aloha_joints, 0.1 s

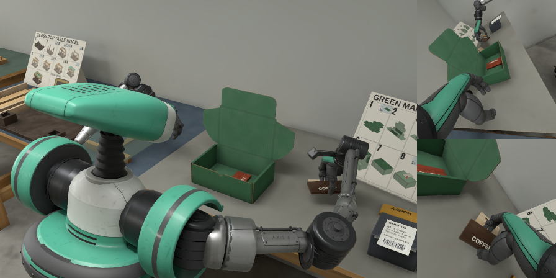R joints 85 51 -58 70 87 -67 -23, 673 -307 872, 0 0 -100, 81 59 0, 48, tips 15 16 124, 24 79 125, 6 79 125, -10 43 56, -22 42 51. L joints 68 44 -22 87 88 -96 -41, 573 248 939, 2 -7 -100, -36 93 -7, 41, tips 15 -18 124, 24 -75 125, 7 -75 126, -10 -40 66, -22 -39 60. Torso joints 154. Base. Camera -417 -610 1629, 72 50 -48, 56 -83 -2
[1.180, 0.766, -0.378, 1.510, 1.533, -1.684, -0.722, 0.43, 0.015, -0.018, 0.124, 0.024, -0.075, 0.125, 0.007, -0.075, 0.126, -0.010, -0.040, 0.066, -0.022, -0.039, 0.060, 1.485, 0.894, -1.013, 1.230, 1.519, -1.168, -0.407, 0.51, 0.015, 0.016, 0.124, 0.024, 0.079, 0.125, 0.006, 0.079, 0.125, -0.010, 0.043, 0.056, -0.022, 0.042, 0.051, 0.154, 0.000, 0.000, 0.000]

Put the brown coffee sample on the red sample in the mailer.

[1.179, 0.766, -0.378, 1.509, 1.532, -1.683, -0.724, 0.44, 0.015, -0.018, 0.124, 0.024, -0.075, 0.125, 0.006, -0.076, 0.125, -0.010, -0.041, 0.066, -0.021, -0.038, 0.059, 1.524, 0.876, -0.989, 1.273, 1.599, -1.281, -0.528, 0.35, 0.018, 0.057, 0.110, 0.022, 0.056, 0.120, 0.006, 0.058, 0.118, -0.010, 0.044, 0.055, -0.021, 0.041, 0.052, 0.155, 0.000, 0.000, 0.000]
